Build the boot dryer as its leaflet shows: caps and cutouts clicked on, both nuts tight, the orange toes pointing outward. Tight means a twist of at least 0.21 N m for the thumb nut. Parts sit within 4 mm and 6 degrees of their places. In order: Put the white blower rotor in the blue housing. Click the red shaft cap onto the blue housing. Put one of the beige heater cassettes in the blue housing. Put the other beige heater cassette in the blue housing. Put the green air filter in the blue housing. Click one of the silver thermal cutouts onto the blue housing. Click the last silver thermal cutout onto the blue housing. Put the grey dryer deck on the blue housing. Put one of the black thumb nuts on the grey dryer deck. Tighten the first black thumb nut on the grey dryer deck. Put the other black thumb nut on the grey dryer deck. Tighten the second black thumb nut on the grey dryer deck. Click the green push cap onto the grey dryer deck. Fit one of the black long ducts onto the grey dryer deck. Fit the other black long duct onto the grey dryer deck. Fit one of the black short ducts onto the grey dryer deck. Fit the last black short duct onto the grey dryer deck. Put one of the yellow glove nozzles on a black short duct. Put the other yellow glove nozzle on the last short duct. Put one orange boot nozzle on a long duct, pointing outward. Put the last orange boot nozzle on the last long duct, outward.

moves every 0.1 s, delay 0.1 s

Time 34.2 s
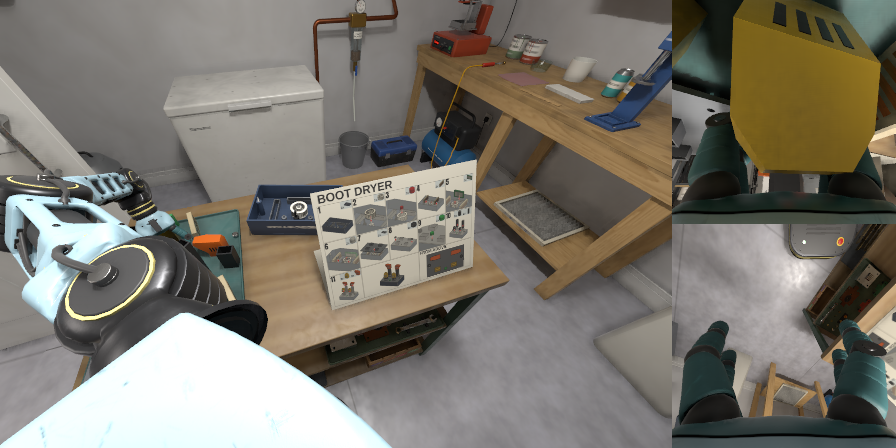C549 R604571244498600500425498567112t519434631i519566631m481566631r481434631e595507169 L389643347535588468568499573017t519517631i519483631m481482631r481517631e401559304 E542548

Lt500500501i500501500m500505500r500496500
Lt500501500m500505500r500496500
Lt500495498i500507497m500504498r500496498
Lt500489495i500516494m500510495r500489495
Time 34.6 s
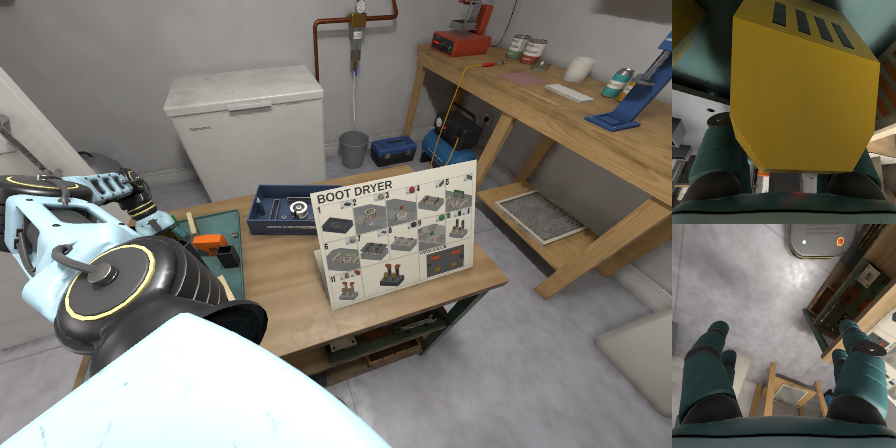C549 R604571244497600500425498567112t519434631i519566631m481566631r481434631e595507169 L389643347535588469568499573016t519516632i519484631m481488631r481512631e401559304 E542548

Lt500484493i500523490m500517492r500482491
Lt500487495i500520491r500486493
Lt500489496i500518492m500509496r500492496
Lt500494498i500511496m500502499r500499500
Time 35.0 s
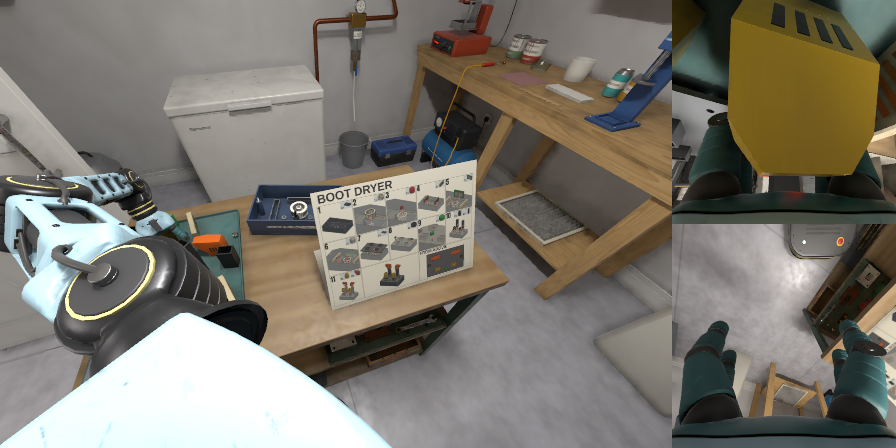C549 R604571244497600500425498567112t519434631i519566631m481566631r481434631e595507169 L389643347535588469568499573012t519513630i519485631m481494628r481505628e401559304 E542548

hold
hold
Lt500493498
hold
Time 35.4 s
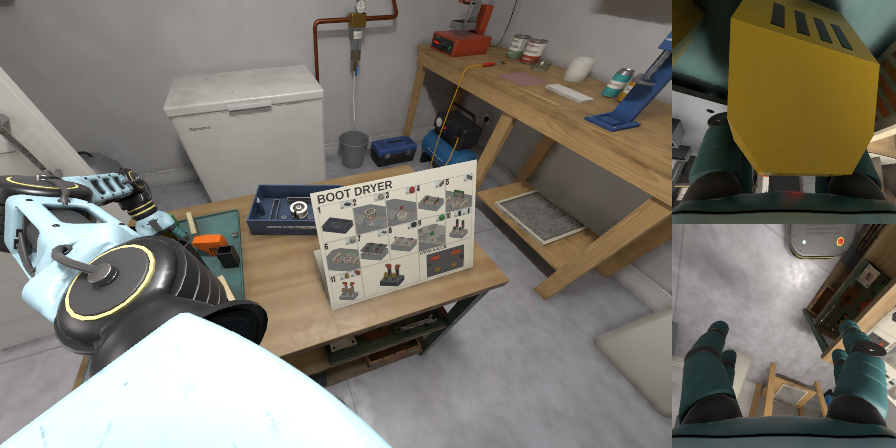C549 R604571244498600500425498567112t519434631i519566631m481566631r481434631e595507169 L389643347535588469568499573013t519514631i519485631m481493628r481507628e401559304 E542548

hold
L500496499
L500492499
L500488498
L500485498
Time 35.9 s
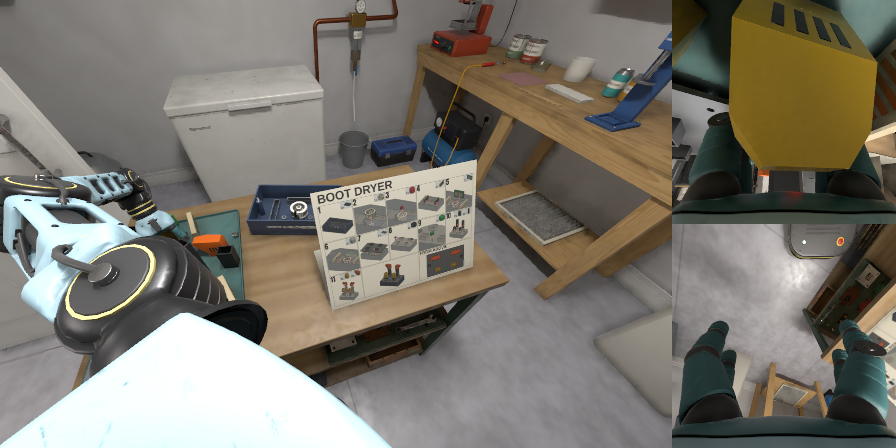C549 R604571244498600500425498567112t519434631i519566631m481566631r481434631e595507169 L389642347535588469568499573013t519514631i519485631m481493628r481507628e401558304 E542548

L500479499
L500473500
L500468499t500492497i500512496m500504499r500497499
L500466499t500490496i500514494m500506497r500495497
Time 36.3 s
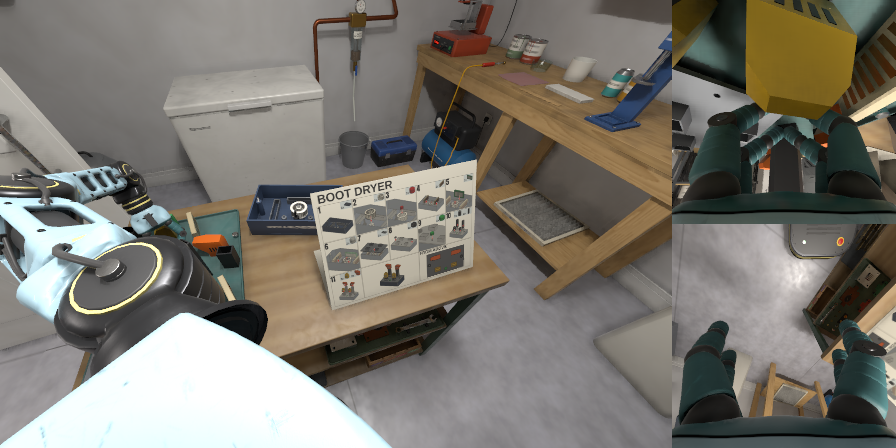C549 R605571244498600500425498567112t519434631i519566631m481566631r481434631e595507169 L389636347535588469568498573013t519514631i519485631m481493628r481507628e399556301 E542548

L501465498t500489495i500517493m500508496r500492496
L501467499t500488495i500519492m500510495r500490495e495493489
L500476498t500487494i500521490m500511494r500489494
L500486499t500486494i500523489m500513493r500487493
